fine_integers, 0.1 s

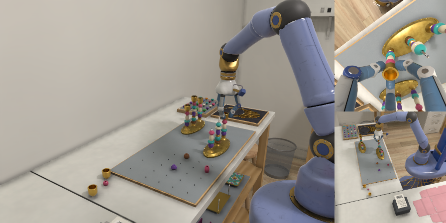R 442 -288 955, 0 0 -100, 89 46 0, 22, tips 0 -19 146, 17 9 147, -16 10 146. Base. Camera 92 715 1330, 50 -80 -33, -85 -53 0
44179,-28829,95491,-16287,-26855,33,2218,0,-1866,14633,1719,870,14680,-1648,1012,14577,0,0,0

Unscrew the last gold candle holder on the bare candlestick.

44186,-28830,95468,-9830,-29834,35,757,0,-713,14137,213,-104,13858,-149,402,13821,4,13,1
